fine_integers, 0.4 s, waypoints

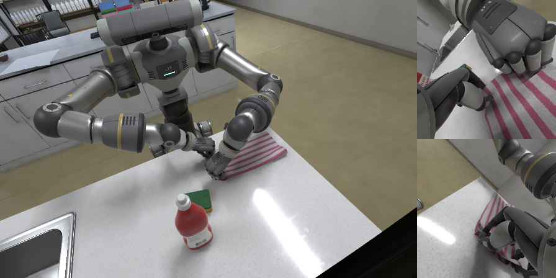R 508 14 924, 0 9 -100, 6 99 9, 0, tips 13 31 103, 14 45 104, 6 37 53, -9 36 47, -18 35 43. L 608 5 924, -1 6 -100, 1 100 6, 0, tips 13 -33 103, 14 -46 103, 6 -38 52, -8 -36 47, -18 -35 42. Camera 1022 -116 1502, -70 19 -68, 39 91 -15
50825,1353,92442,894,31350,1407,0,1299,3073,10312,1394,4476,10401,577,3740,5290,-894,3573,4689,-1822,3477,4289,60797,474,92414,-218,-31335,-954,0,1324,-3327,10253,1386,-4643,10349,553,-3779,5226,-810,-3560,4686,-1835,-3536,4246

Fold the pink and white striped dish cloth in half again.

50785,2540,95308,892,31373,1331,7,1399,3973,10012,1506,3826,10161,571,3647,5442,-912,3595,4652,-1762,3397,4356,60819,2109,95291,-218,-31349,-934,0,1422,-3931,10040,1476,-4083,10144,551,-3787,5228,-813,-3551,4692,-1809,-3538,4240
